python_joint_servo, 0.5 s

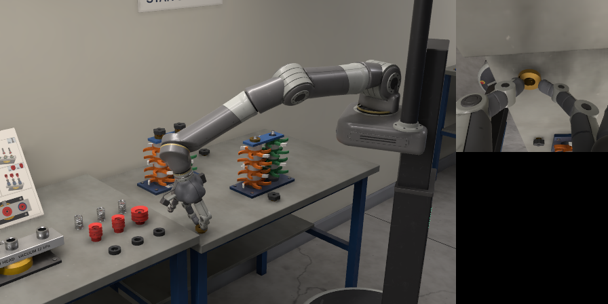R joints -60 80 -36 53 9 87 37, 529 434 39, -16 -25 -96, 84 -54 0, 20, tips 0 -24 175, 30 125 157, 0 20 178, -30 125 157. Torso joints 864. Base. Camera -154 1955 903, 34 -87 -35, -93 -36 1
arm.servo_j([-1.049, 1.393, -0.630, 0.928, 0.155, 1.513, 0.654])
arm.gripper.move(0.020)
arm.move_thumb(0.000, -0.024, 0.175)
arm.move_index(0.030, 0.125, 0.157)
arm.move_middle(0.000, 0.020, 0.178)
arm.move_ring(-0.030, 0.125, 0.157)
torso.move(0.864)
base.move(0.000, 0.000, 0.000)

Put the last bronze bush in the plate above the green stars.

arm.servo_j([-1.049, 1.394, -0.631, 0.929, 0.155, 1.510, 0.656])
arm.gripper.move(0.001)
arm.move_thumb(0.000, -0.023, 0.176)
arm.move_middle(0.000, 0.010, 0.179)
